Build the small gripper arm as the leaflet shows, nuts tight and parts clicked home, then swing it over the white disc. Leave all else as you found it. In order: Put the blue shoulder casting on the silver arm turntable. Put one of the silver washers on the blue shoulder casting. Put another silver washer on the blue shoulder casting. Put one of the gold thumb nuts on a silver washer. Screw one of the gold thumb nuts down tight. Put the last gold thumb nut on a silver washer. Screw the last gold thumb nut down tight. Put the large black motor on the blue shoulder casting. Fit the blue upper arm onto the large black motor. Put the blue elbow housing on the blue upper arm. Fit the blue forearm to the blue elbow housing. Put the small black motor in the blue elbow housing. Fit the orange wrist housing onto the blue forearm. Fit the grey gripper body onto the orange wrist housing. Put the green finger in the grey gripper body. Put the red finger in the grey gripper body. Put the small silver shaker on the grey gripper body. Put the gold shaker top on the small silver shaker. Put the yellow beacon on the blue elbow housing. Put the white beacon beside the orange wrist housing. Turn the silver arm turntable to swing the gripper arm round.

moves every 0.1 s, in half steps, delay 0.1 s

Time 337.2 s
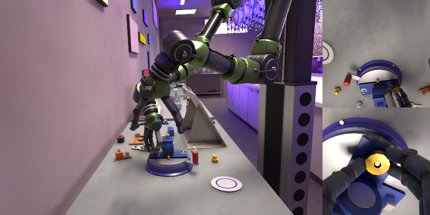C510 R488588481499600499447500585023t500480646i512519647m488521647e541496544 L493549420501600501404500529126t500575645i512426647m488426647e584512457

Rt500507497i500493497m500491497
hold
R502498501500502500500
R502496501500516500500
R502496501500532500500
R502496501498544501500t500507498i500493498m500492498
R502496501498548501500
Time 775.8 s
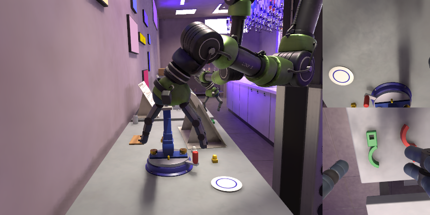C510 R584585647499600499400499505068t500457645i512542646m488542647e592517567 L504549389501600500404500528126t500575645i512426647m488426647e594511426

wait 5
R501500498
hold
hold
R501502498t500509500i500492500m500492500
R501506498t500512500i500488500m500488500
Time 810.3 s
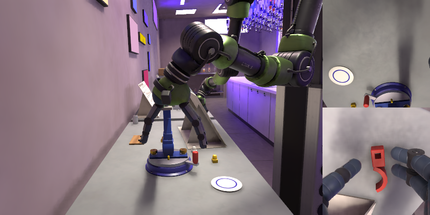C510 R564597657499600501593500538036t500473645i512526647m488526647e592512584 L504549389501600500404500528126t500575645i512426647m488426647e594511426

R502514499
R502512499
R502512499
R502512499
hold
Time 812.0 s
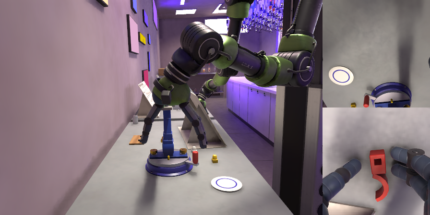C510 R564602656499600501593500538033t500475645i512524647m488524647e592512585 L504549389501600500404500528126t500575645i512426647m488426647e594511426

Rt500505500i500495500m500495500
Rt500505500i500495500m500495500
Rt500505500i500495500m500495500
Rt500505500i500495500m500495500
Rt500505500i500495500m500495500
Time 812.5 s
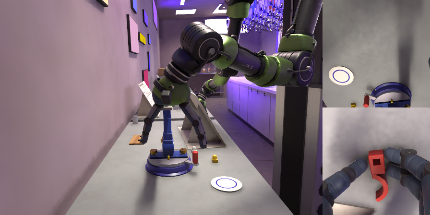C510 R564602656499600501593500538019t500481645i512517647m488518647e592512585 L504549389501600500404500528126t500575645i512426647m488426647e594511426

Rt500499500i500494500m500495500
Rt500505498i500495498m500496498
Rt500516493i500488495m500488495
Rt500527486i500482491m500482491
Rt500528485i500480490m500480491
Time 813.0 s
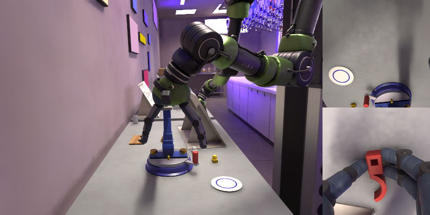C510 R564602656499600501593500538014t500483645i512513647m488514646e592512585 L504549389501600500404500528126t500575645i512426647m488426647e594511426

Ri500479490
Rt500525487m500479490
Ri500478489
hold
hold
R498470499
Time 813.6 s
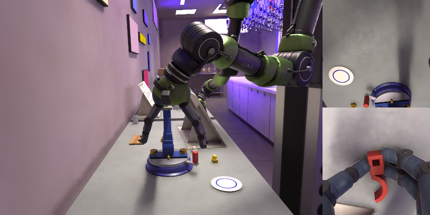C510 R564602656499600501593500538012t500485644i512514647m488514646e592512585 L504549389501600500404500528126t500575645i512426647m488426647e594511426

R490444501499496502500
R463428509496482501500
R439434518494466502500
R422452519494456500500
R417472517494450500500
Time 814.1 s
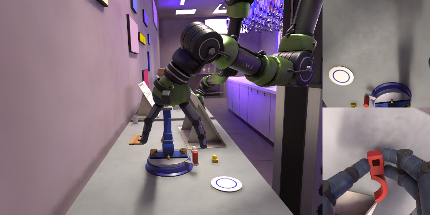C510 R557592658499600500588501548012t500485644i512514647m488514646e589510589 L504549389501600500404500528126t500575645i512426647m488426647e594511426

R417486510494450502500
R418488504494450502500
R419488495494450502500
R419486489496450501500
R420484482499448502500
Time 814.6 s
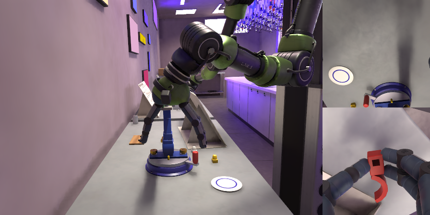C510 R542589660499600496568504573012t500485644i512514647m488514646e580503600 L504549389501600500404501528126t500575645i512426647m488426647e594511426

R420482476499448502500
R420482472499448502500
R423480467499450502500
R424480464501450504500
R427480459501450504500
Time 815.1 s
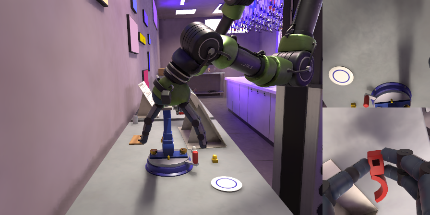C510 R523586655500600494534505594012t500485644i512514647m488514646e565493607 L504549389501600500404501528126t500575645i512426647m488426647e594511426

R430482456501450504500
R432482454501450504500
R435486451501450504500
R438488448501448504500
R440490445502448506500
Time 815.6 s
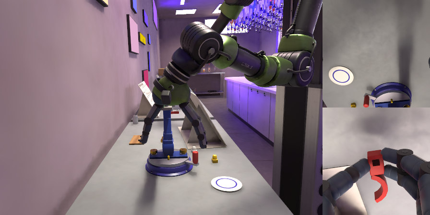C510 R508583646499600496498504600012t500485644i512514647m488514646e554489605 L504549389501600500404500528126t500575645i512426647m488426647e594511426

R441488443502450506500t500524488i500478489m500478490
R445490441504450505500
R446492439504450505500
R448494438504450505500
R449494436501450504500
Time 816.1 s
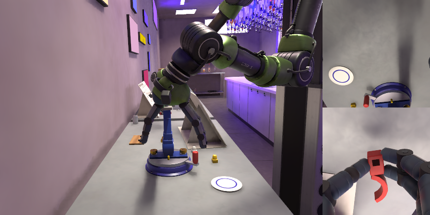C510 R497582636498600497466502594012t500485644i512514646m488514646e547488600 L504549389501600500404501528126t500575645i512426647m488426647e594511426

R449492436501450504500
R451490433504448505500
R455492434504448505500
R459494435504448505500
R458492436502450506500
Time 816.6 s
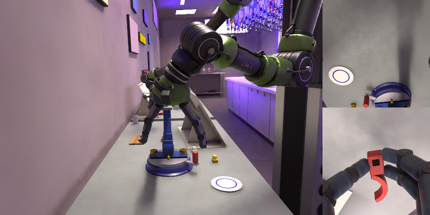C510 R485581622495600498432498573012t500485644i512514646m488514646e539487590 L504549389501600500404501528126t500575645i512426647m488426647e594511426

R458492431502450506500
R459490427502450506500
R462492424503450503500
R467494424503450503500
R467496426503450503500
